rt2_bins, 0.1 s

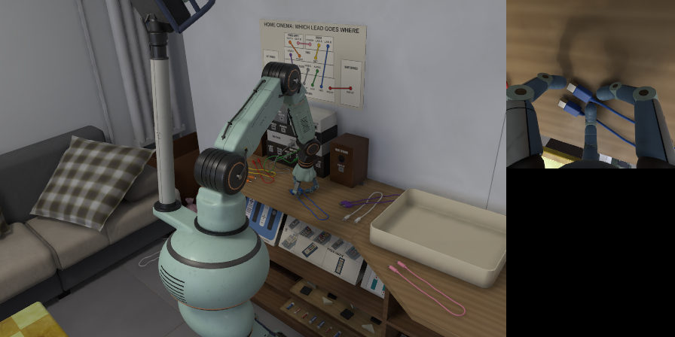R 493 129 4, 9 22 -97, -38 -90 -24, 40, tips 0 -47 140, 16 9 133, -16 9 133. Base. Camera -716 -866 923, 61 65 -45, 70 -71 -7

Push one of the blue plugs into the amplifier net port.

0 128 128 128 128 128 128 202 128 128 128 127 128 128 129 128 129 128 128 128
